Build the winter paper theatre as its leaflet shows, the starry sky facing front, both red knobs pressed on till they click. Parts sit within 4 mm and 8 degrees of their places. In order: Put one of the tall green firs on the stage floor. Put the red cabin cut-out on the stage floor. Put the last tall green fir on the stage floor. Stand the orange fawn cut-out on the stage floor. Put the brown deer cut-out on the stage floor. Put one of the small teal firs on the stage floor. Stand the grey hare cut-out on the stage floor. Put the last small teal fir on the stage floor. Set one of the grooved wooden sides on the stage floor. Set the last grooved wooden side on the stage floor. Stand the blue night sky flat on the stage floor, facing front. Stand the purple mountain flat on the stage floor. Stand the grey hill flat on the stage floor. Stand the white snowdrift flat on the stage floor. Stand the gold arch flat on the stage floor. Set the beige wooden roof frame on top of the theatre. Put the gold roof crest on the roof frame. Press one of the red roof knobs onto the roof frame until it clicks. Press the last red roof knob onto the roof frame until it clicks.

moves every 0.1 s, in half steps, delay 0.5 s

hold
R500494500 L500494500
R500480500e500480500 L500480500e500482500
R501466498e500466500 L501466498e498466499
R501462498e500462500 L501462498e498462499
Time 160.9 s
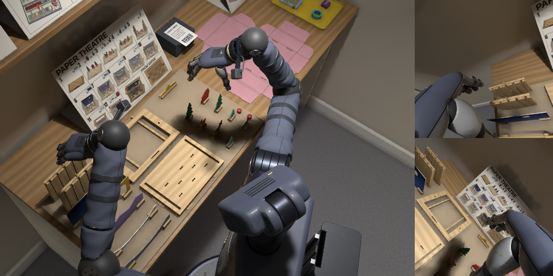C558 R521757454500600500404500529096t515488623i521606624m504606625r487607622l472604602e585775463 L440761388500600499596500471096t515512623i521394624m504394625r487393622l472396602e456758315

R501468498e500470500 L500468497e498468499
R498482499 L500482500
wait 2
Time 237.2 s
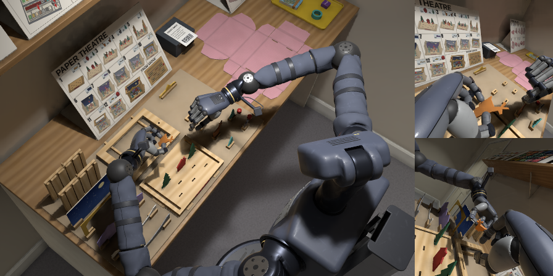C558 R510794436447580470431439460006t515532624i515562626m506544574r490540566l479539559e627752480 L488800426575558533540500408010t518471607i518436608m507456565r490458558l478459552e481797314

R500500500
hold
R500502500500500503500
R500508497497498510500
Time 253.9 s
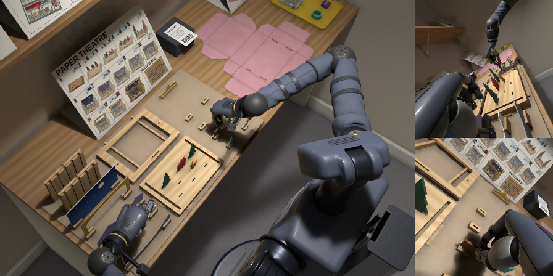C558 R535822458500600500419500559000t515537624i517552625m506544572r490540564l479539558e626757481 L479809367524585548462553424018t517476606i517430608m506457574r490460566l478461560e497798263

R456458419518504510500m500500497r500501498l500501499
R454472415516504508500e367482470
R452482413515504510500e364486457
R452492411515504510500m500501499r500501499l500501499e362496440
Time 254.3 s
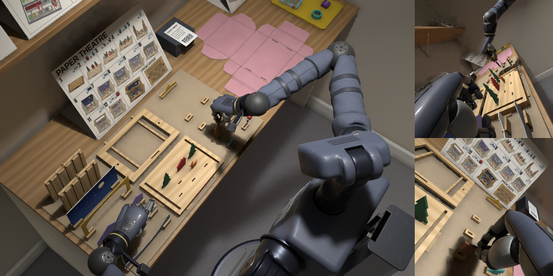C558 R533812455497600506420494560000t515538624i516552626m506544568r490540561l479540555e621752481 L479809367524585547462553424018t517476606i517430608m506457574r490460566l478461560e497798263

R452502408516504508500e364492426
R452512411518504510500e369468404
R454522415518504510500e384470398
R459542421518504510500e400510396
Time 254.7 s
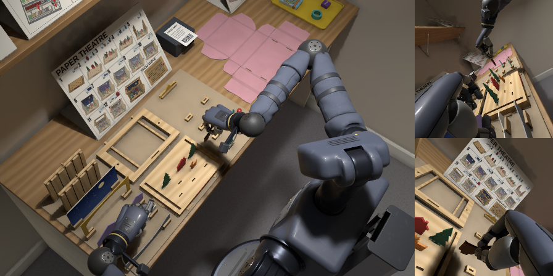C558 R522801435489597521424478561000t515538624i516552626m506544565r490541558l479541553e589748474 L479809367524585547462553424018t517476606i517430608m506457574r490460566l478461560e497798263

R467558433516504508500e422558412
R479564459512502507500e454574443
R491560482508502506500e476554467 Le500498500
R498536496505500504500
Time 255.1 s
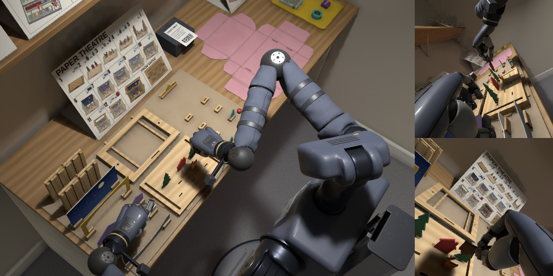C558 R512802418483593532427467560000t515538624i516552626m506545564r490542557l478541552e567745461 L479809367524585547462553424018t517476606i517430608m506457574r490460566l478461560e497798263

Rt502507498r499501500
R501500498
hold
R503500500499500502500
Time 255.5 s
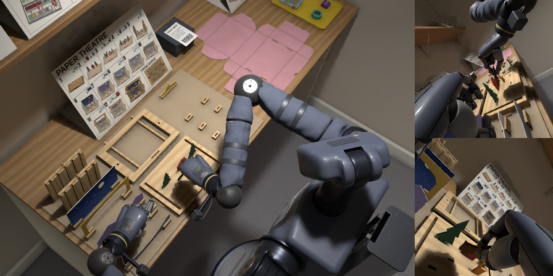C558 R505813405479588543432455557000t515538624i517552626m506545564r490542557l478541552e550753442 L478809367524585548462553424018t517476606i517430608m506457574r490460566l478461560e497798263

R507506498499502507500e492490488
R508510496500502513500e486478476
R507508495e488480474
R507506495500500503500e493490486
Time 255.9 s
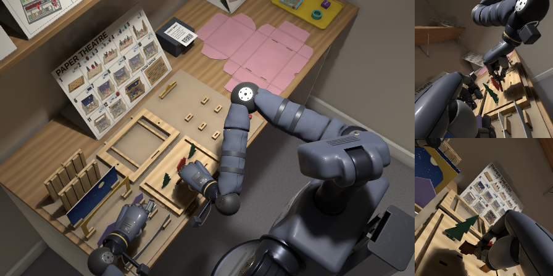C558 R504818404477586545433452556000t515538624i517552626m506545564r490542557l478541552e548756440 L479809367524585548462553424018t517476606i517430608m506457574r490460566l478461560e497798263

R505502497498500499500e500504500
R501500498497500495500e503506505
R496500502493500489500e510512519
R489498504489500485500e517514533
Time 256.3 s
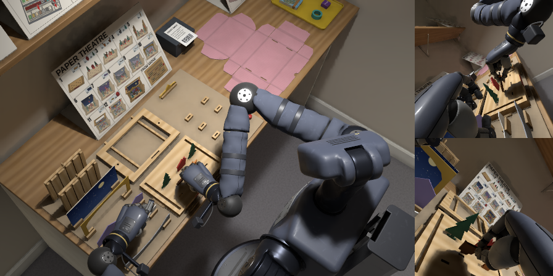C558 R505819404473585545436449557000t515538624i517552626m506545564r489542557l478541552e547754437 L479809367524585547462553424018t517476606i517430608m506457574r490460566l478461560e497797263

R490498509477498486500e527508546
R494498516472496490500
R497500519474496494500
R499502517476496498500
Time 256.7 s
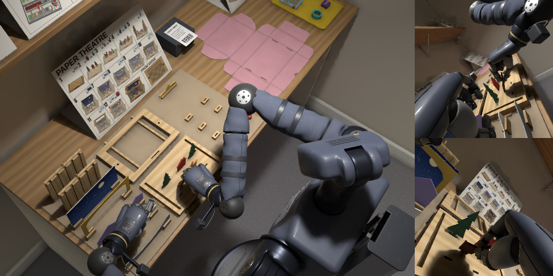C558 R506820403473586544435450558000t515538624i517552626m506545564r489542557l478541552e547754436 L479809367524585548462553424018t517476606i517430608m506457574r490460566l478461560e497798263

R498502514477496499500
R498502514480496499500e536514538
R499502510e524514525
R502502504497500500500e508506509
